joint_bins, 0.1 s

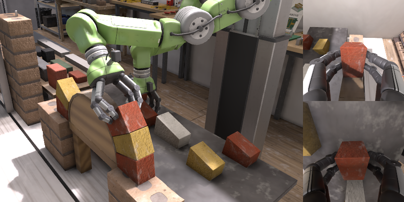R joints -16 -36 57 73 148 113 -21, 372 -93 31, 0 9 -100, -100 0 0, 69, tips 18 -43 146, 18 43 146, -18 43 146, -18 -43 146. L joints -26 45 9 43 19 -148 -105, 605 116 203, -1 68 -73, 100 1 0, 49, tips 19 32 146, 18 -33 146, -18 -33 146, -18 32 146. Torso joints 692. Base. Camera 958 644 550, -58 -69 -44, -77 64 3

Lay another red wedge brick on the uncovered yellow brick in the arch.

128 128 128 128 128 128 128 126 128 134 128 128 122 128 128 122 128 128 133 128 129 128 128 129 129 129 127 69 128 140 134 128 112 139 128 112 139 128 145 139 128 128 128 128
